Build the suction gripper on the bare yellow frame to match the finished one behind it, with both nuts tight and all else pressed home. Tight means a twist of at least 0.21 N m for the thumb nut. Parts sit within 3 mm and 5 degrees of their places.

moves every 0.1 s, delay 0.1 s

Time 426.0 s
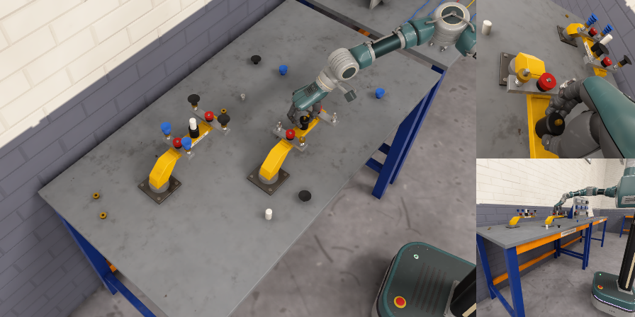C556 R547796490498600497404497471022t514526624i525563625m506564624r490543556l478541551e647731523

R501499498
R501496498
R501496498
hold
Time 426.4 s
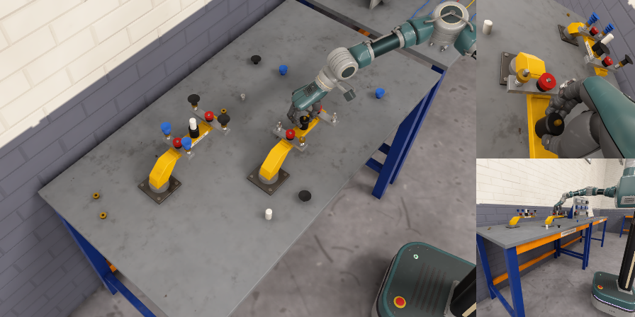C556 R547795490500600498404499471023t514526624i525563625m506564624r490543556l478541551e647731523

hold
Rt502520494i497490497m500492497
Rt500499500i500499500m500499500
Ri500501500m500501500
Rt500499500i500501500m500501500
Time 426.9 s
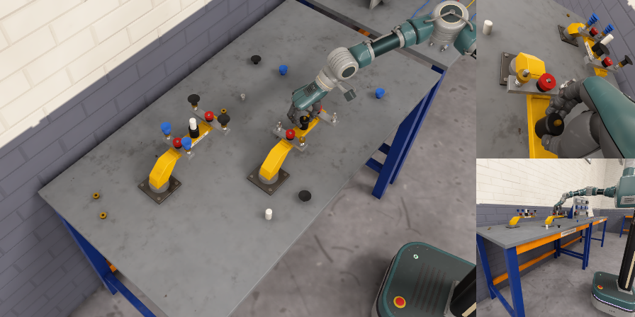C556 R547795489499600498405498470026t514524625i525564626m506565625r490543556l478541551e647730524

Rt500499499i500502499m500502499
R501498499t500498499i500503499m500502499
R501491499t501494500i500509500m500509500r500498503l501499503
R501482499i499509500m500509501r500499503
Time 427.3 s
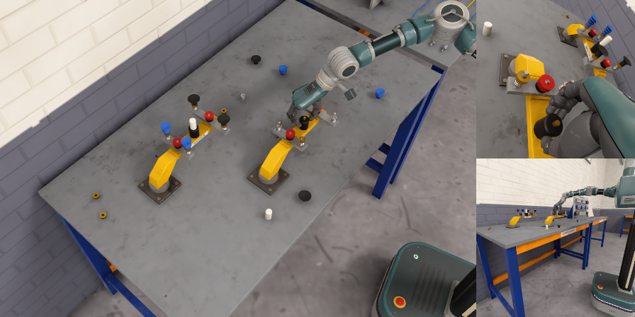C556 R547794489499600497405498470029t514522624i525566625m506567624r490543556l478541551e647730524

R501469501501500500500t501497500m500506501r500498506l501498506
R502459506i499502500r500499504l500499503
R503456513501500499500t500501500l500500502e506483500
R504460518502500499500r500500502l501500502
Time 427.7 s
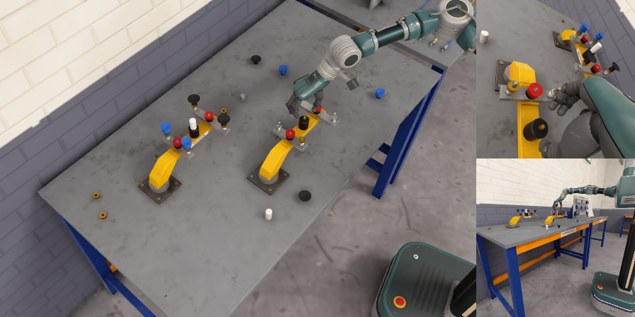C556 R548780492499600498404498470043t515518624i524575625m506575625r490541562l478539556e650723524

R503468516r500500502l501500502
R502478512r500500502
R501489506r500500502l500500502
hold
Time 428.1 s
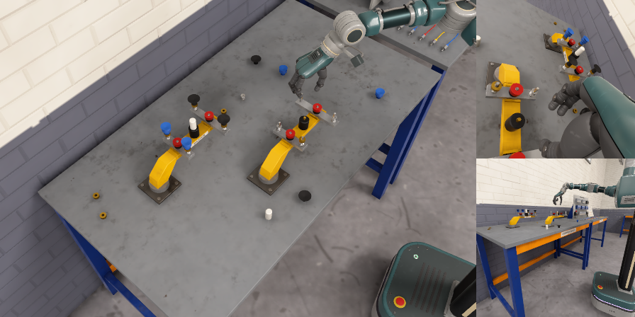C556 R549768499499600500404499470042t515518624i524575625m506575625r490541564l479539558e652720524

hold
Rr500499501
B505502500
B513505500
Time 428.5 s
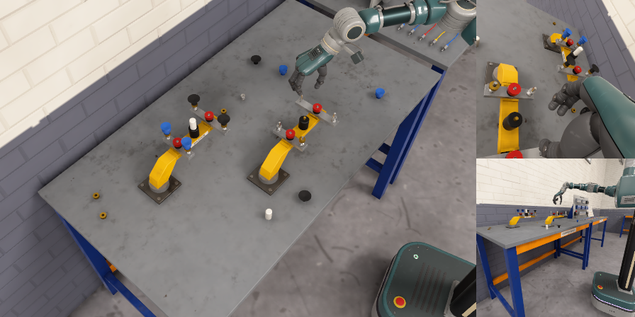C556 R549767499499600500405499470042t515518624i524575625m506575625r490540566l478539560e651720524

R499500499 B523509500
B531512500
B538514499
B543516499
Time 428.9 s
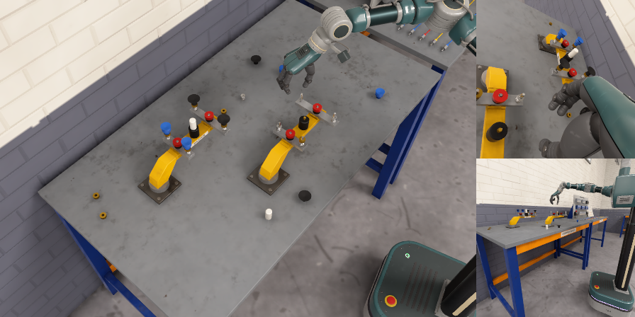C556 R535768501500600500404500470042t515518624i524575625m506575625r490540566l478539560e638721526

B546518499
B547519499
B547518499
B545517499
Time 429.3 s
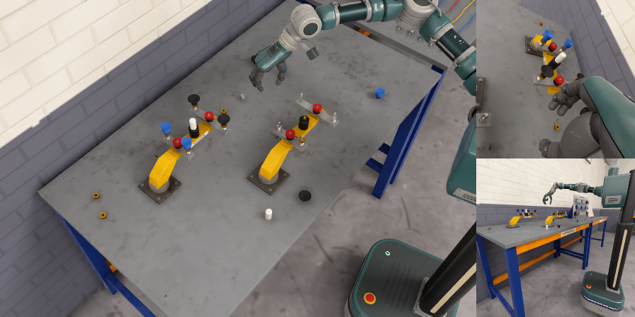C556 R517768504500600500404500471042t515518624i524575625m506575625r490540566l478539560e623720528

B542516500
B536514500
B529511500
B520507499
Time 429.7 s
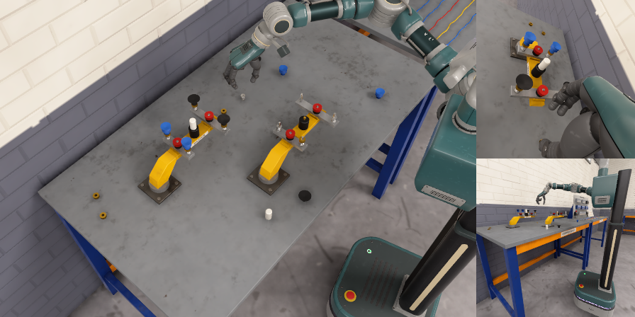C556 R499768506500600500404500471042t515518624i524575625m506575625r490540566l478539560e604720531

B511504499
hold
hold
hold
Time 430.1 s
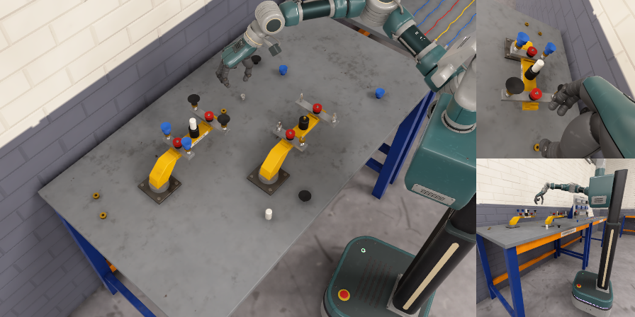C556 R495767507500600500404500471042t515518624i524575625m506575625r490540566l478539560e599720533

R499501498
hold
hold
hold
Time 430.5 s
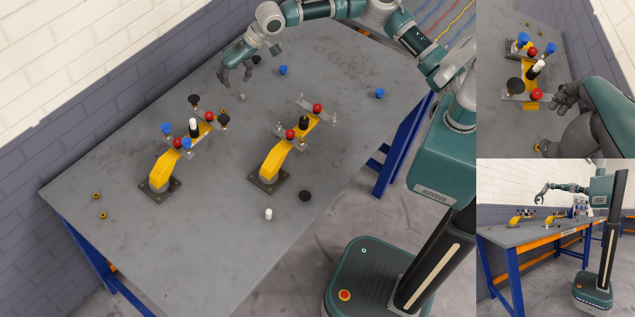C556 R495768507500600500404500471042t515518624i524575625m506575625r490540566l478539560e598720532

hold
R501505503t500505500i500495500m500495500
R502512508
R503521516i500495500m500495500
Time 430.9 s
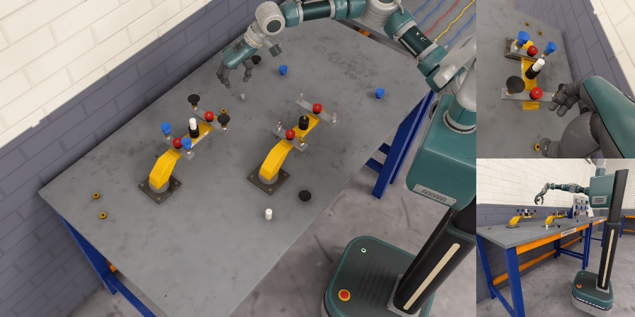C556 R495769508500600500404500471037t515521624i524572625m506573625r490540566l478539560e598721532

R504526521t500504500i500495500m500495500
R505533526
R506537529i499498500m500499500e505523509
R506540531t501512497i499494498m500494498r500500498l501500498e505524508
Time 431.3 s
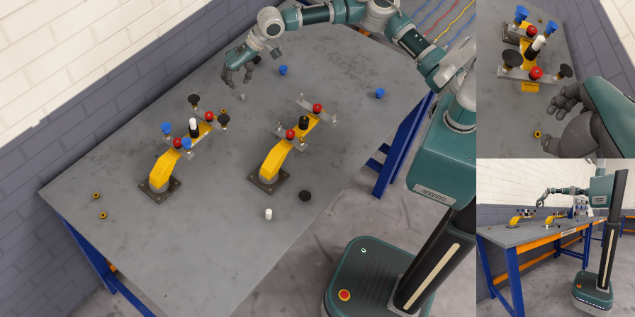C556 R497784520500600500404500471026t515525624i524567625m506567625r490540566l478539560e601730537

R505539531t500502500i500499500m500499500r500501500l501500500e504525506
R505539531t501507498i500496499m500496499r500500499l500500499e502525504
R506539531t499495501i500503501m501503501r500500501l500500501
R505535528
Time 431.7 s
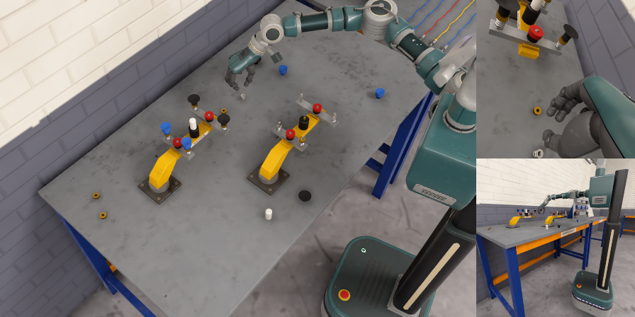C556 R499799532500600500404500471016t516532623i524563625m506564624r490540565l479539559e603738539

R505530523m500503501
R504522517t500498501
R503515511
R501507505
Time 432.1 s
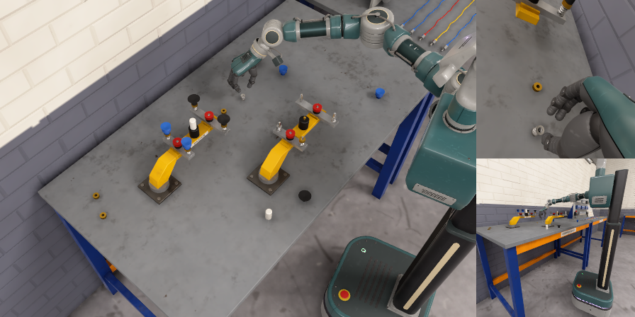C556 R501811543500600500404500471025t515527624i523566625m506567625r490540566l479539559e603748539

hold
hold
hold
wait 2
R502498498
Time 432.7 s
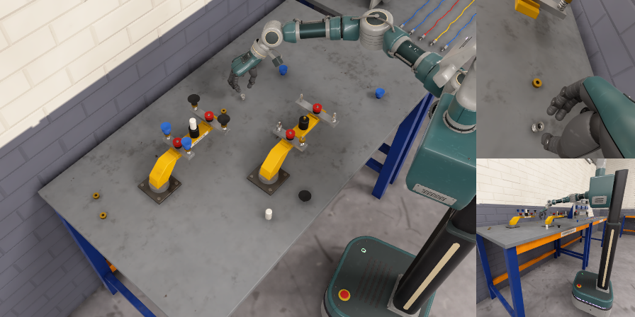C556 R501812543500600500404500471025t515527625i523566625m506567625r490540566l479539559e603748539

hold
hold
hold
R499505498
R497512497
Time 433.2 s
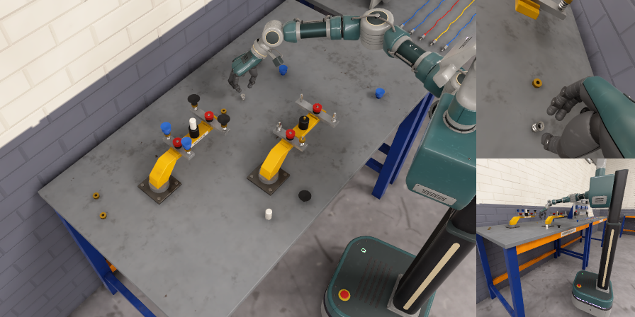C556 R501812543500600500404500471025t515527625i523566625m506567625r490540566l479539559e603749539

R497516497
R499515497
R501513498
R501512499
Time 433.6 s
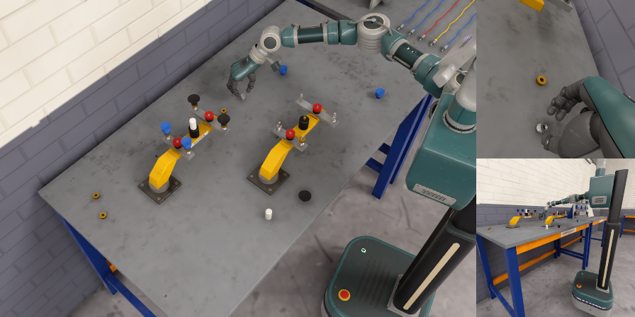C556 R500818542500600500404500471025t515527625i523566625m506567625r490540566l479539559e601753538

R501509499e496504497
R501506498
hold
hold
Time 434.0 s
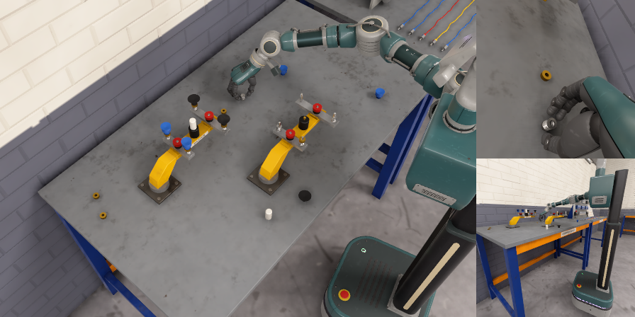C556 R500822543500600500404500471025t515527625i523566625m506567625r490540566l479539559e601753537

hold
Rt500506500i500495500m500495500
R501499499500499500500
Rt500506500i500495500m500495500
R500500498t500505500i500495500m500495500
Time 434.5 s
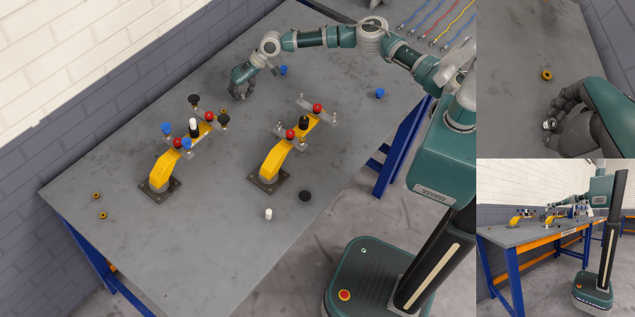C556 R500822543500600500405500470016t515532625i523562625m506563625r490540566l479539559e601754537

Rt500505500i500495500m500495500
Rt500505500i500494500m500494500
Rt500502499i500499499m500499499
Rt501507497i499497498m500498498r500500499l500500499
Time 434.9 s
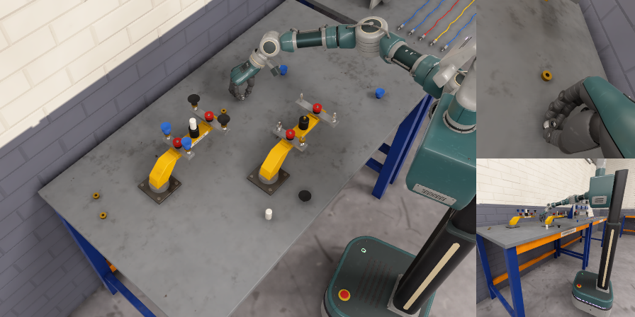C556 R500822543500600500405500470008t515534625i524558626m506558626r490540566l479539559e600754537

Rt501511496i499496498m500496497r500500497l500500497
Rt501513496i499494498m500495498l501500497
R501497498t501511497r500500497
R501491498r500500497l501501498
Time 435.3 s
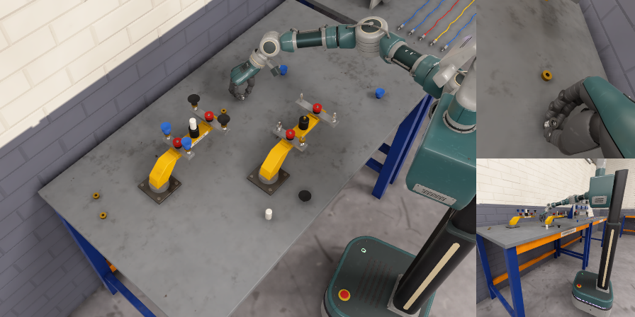C556 R500822543500600500405500470007t515536624i524558625m506558625r490540564l479539557e600754537

R503482498m500494498l500500498
R511473493r500500497l500500498
R521467487501499500500l500500498
R530463482r500501497l500501498
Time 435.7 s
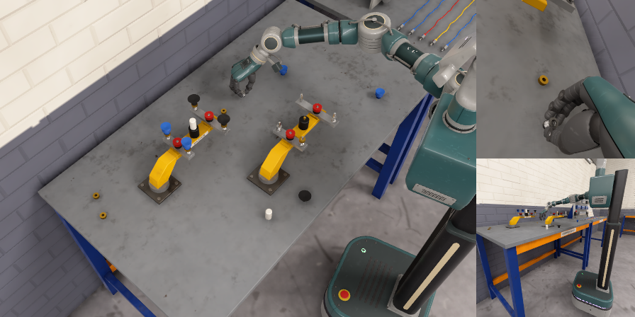C556 R503814541500600500405500470007t515536624i524558625m507558625r490540560l479540554e607747541

R534461479500498500500e534472516
R536462478e532472513
R536462477499498499500r500501498l500501498
R537462477500497499500
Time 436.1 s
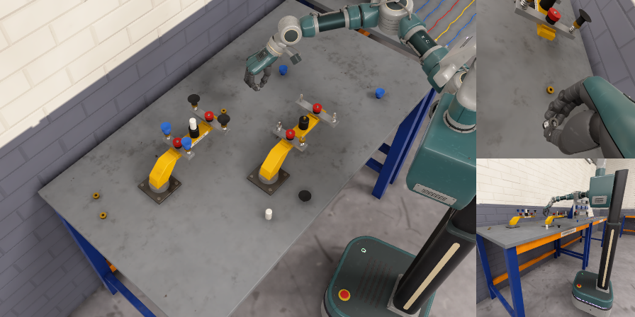C556 R517798533499600501405499468007t515536624i524558625m507558626r490541558l479541552e622736548

R538463476500497499500
R539466475500497499500r499502499
R540470475e533488504
R540477476e533491503
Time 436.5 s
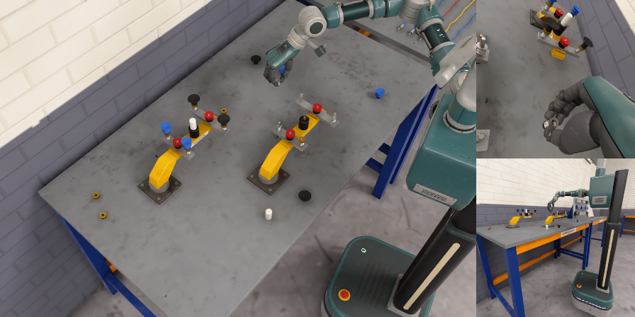C556 R533783523499600501407500464007t515536624i524558625m507558626r490543556l478541551e637730550

R537485477499498499500e529496502
R529492481
R520497487
R510499492500500500500
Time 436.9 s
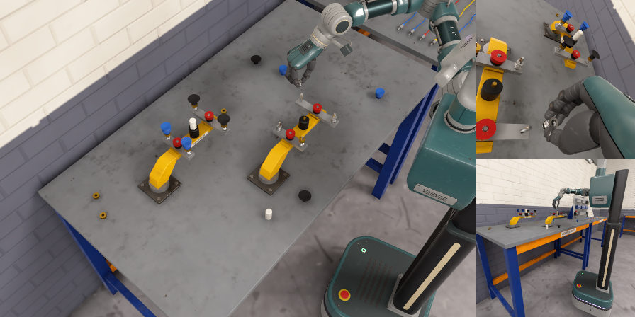C556 R547778515500600500407500463007t515536624i524558625m507558626r490543556l478541551e647729551

R503499496
hold
hold
R500504498
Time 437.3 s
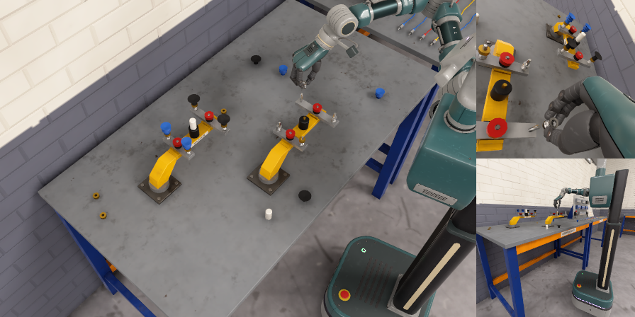C556 R548778514500600500407500463007t515536624i524558625m507558626r490543556l478541551e647729551

R499509498500500501500t502511496m499494497
R499512497
R499511498501500501500
R499509498
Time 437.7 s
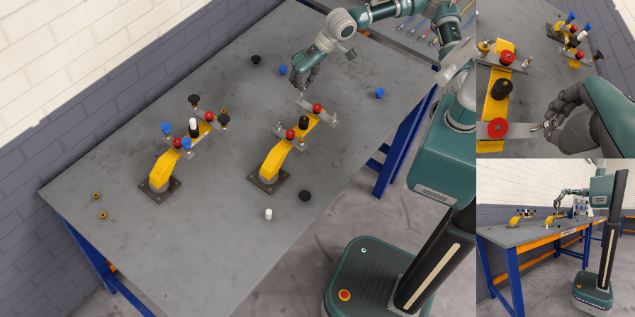C556 R548781513499600500407499463006t515536624i524558625m506558625r490543556l478541551e647730551

R499506498500500501500
R500503498500500501500
hold
hold
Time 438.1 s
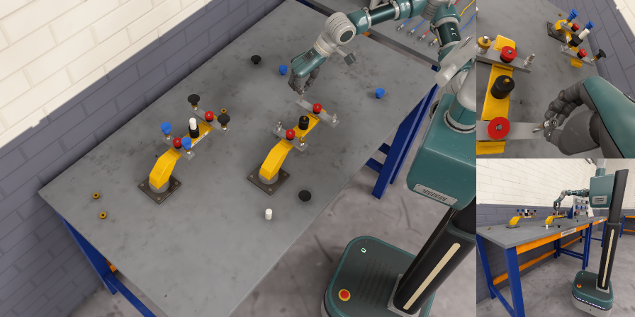C556 R547784513498600500407498463006t515536624i524558625m506558625r490543556l478541551e647731551

hold
R500501498
R500502497
R500502497
R501503498
